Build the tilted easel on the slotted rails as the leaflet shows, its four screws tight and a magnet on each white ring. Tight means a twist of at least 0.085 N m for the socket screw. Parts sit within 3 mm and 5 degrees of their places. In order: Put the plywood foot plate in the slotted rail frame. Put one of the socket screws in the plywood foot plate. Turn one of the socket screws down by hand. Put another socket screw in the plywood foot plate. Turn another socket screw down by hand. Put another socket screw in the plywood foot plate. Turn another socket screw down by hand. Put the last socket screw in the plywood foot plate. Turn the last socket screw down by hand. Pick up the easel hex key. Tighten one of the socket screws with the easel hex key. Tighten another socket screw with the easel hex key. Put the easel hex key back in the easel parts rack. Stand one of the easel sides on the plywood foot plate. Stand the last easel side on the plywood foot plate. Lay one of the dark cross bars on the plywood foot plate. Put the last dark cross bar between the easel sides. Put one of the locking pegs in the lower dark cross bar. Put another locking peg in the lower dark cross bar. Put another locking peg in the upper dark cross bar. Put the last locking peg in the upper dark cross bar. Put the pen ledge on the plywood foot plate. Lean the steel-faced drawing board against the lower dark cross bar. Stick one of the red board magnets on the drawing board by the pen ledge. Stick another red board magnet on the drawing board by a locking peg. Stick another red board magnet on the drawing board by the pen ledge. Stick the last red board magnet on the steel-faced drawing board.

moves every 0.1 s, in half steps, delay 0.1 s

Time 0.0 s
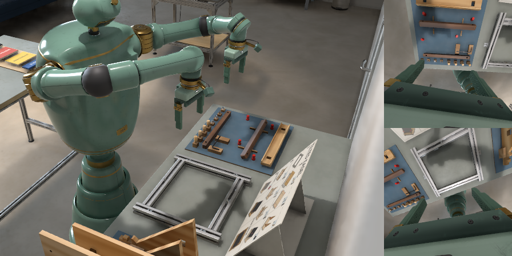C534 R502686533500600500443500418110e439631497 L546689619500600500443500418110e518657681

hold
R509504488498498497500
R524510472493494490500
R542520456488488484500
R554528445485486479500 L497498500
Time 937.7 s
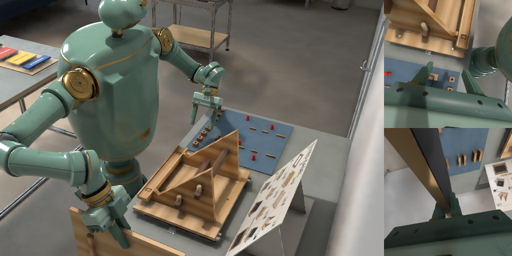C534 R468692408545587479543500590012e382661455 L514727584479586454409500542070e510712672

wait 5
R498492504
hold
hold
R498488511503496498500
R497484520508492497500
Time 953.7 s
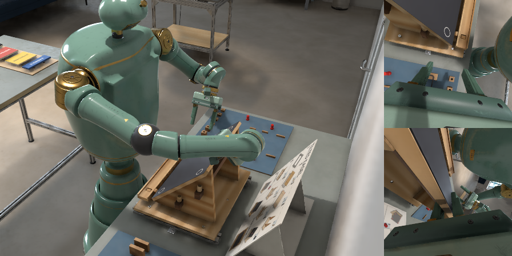C534 R525703517466562571436430530031e471670483 L514727584479586454409500542070e510712672

hold
hold
hold
hold
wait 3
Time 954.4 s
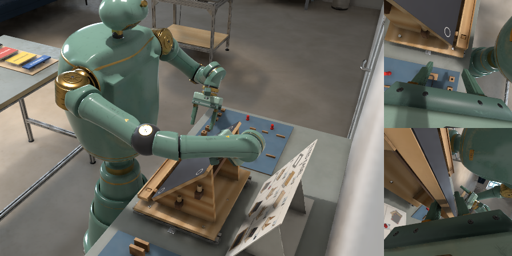C534 R525703517465561571437429530032e471670483 L514727584479586454409500542070e510712672

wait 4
R502500499499500498500
R503500498498500497500
hold
hold
R499498498502500499500
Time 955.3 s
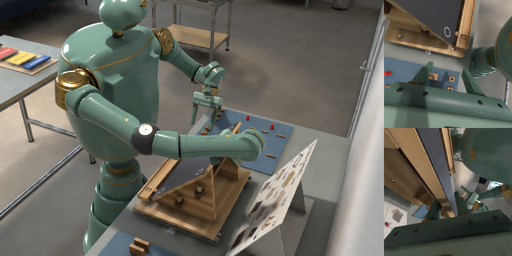C534 R525703517466562571436430531032e472670483 L514727584479586454409500542070e510712672

R500496497503504498500
R505494496506508498500
R510488493509510496500
R514482492511512494500
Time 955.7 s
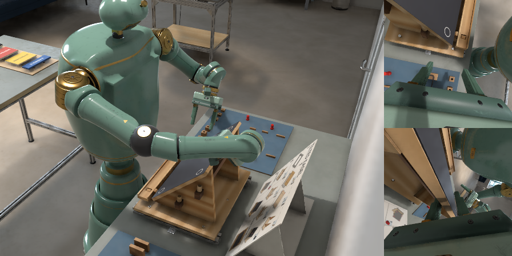C534 R526703516469561573436430531032e471671482 L514727584479586454409500542070e510712672

R517478490514514495500
R518476487515516494500
R519474486517518492500
R516474485517518492500
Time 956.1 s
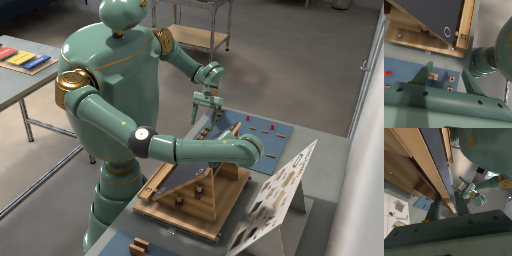C534 R529698514479554581436430530032e469671481 L514727584479586454409500542070e510712672

R506472485514516492500
R495470484511512494500
R478464481
R467464479
